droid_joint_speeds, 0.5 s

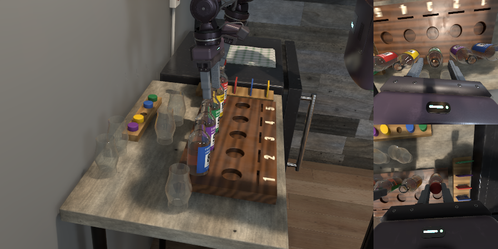R joints 121 50 -121 124 -71 1 160, 446 -203 1027, 21 -1 -98, 0 -100 1, 29. L joints 121 -1 -127 90 -54 39 -10, 449 -17 1012, -14 3 -99, 18 98 0, 64. Torso joints 781. Base. Camera 351 894 1414, 15 -86 -49, -98 -19 4

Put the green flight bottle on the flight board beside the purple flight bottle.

[-0.03, 0.00, -0.01, -0.01, 0.02, -0.03, -0.01, 1.00, 0.00, 0.00, 0.00, -0.01, 0.00, 0.00, 0.00, 0.42, 0.000, 0.000, 0.000, 0.000]
